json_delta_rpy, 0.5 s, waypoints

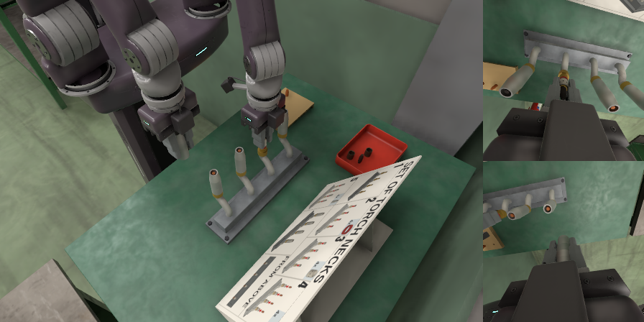R 338 -166 1101, 0 0 -100, 1 -100 0, 25. L 403 16 1009, 0 0 -100, 0 -100 0, 17. Base. Camera 714 -365 1581, -43 42 -80, 74 67 -5

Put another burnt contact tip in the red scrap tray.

{"right": {"position": {"x": -0.3, "y": 0.1, "z": 0.4}, "rotation": {"roll": -0.1, "pitch": 0.0, "yaw": 0.0}, "grip": 0.14}, "left": {"position": {"x": 0.2, "y": 0.3, "z": 7.9}, "rotation": {"roll": 0.0, "pitch": 0.1, "yaw": 0.0}, "grip": 0.33}, "base": {"forward": 0.0, "left": -0.1, "turn_left": 0.0}}
